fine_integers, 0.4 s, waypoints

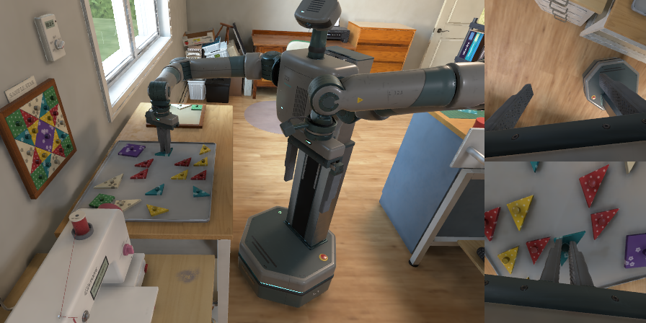R 606 -227 922, 1 0 -100, 56 -83 1, 14. L 440 435 1118, 0 0 -100, 0 -100 0, 128. Base. Camera 897 840 1594, -45 -70 -56, -86 51 5
60641,-22746,92166,29991,9212,88,1437,43983,43519,111795,31389,13,-26,12800,0,0,0

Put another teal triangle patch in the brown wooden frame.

51643,-37736,92161,29918,9587,-105,742,43981,43477,111818,31409,15,-10,12800,-1,2,0
